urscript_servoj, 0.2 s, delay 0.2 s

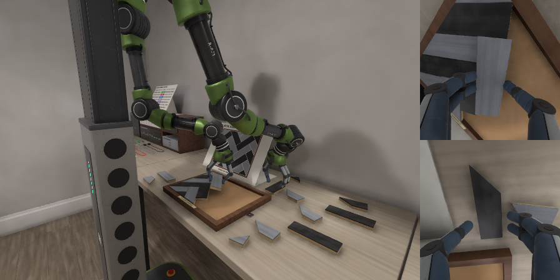R joints 13 15 58 37 -86 69, 523 -258 842, 0 -3 -100, 3 -100 3, 57, tips 0 -38 145, 12 36 146, -12 37 146. L joints -54 0 82 -5 -56 -168, 309 -89 859, -17 17 -97, 70 -67 -24, 43, tips 0 31 146, 12 -30 146, -12 -29 146. Torso joints 811. Base. Camera -252 -744 1235, 61 77 -21, 78 -62 -1
servoj([0.2224, 0.2700, 1.0145, 0.6434, -1.4949, 1.1989]) # right
rq_move(139) # right
set_thumb([0.000, -0.038, 0.145]) # right
set_index([0.012, 0.036, 0.146]) # right
set_middle([-0.012, 0.037, 0.146]) # right
servoj([-0.9449, -0.0060, 1.4385, -0.0944, -0.9861, -2.9292]) # left
rq_move(168) # left
set_thumb([0.000, 0.031, 0.146]) # left
set_index([0.012, -0.030, 0.146]) # left
set_middle([-0.012, -0.029, 0.146]) # left
set_torso([0.811])
set_base([0.000, 0.000, 0.0000])

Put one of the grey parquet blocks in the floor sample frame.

set_index([0.012, 0.037, 0.146]) # right
servoj([-0.9495, -0.0106, 1.4290, -0.1053, -0.9668, -2.9203]) # left
rq_move(198) # left
set_thumb([0.000, 0.022, 0.144]) # left
set_index([0.012, -0.022, 0.145]) # left
set_middle([-0.012, -0.021, 0.145]) # left
set_base([0.000, 0.000, 0.0002])
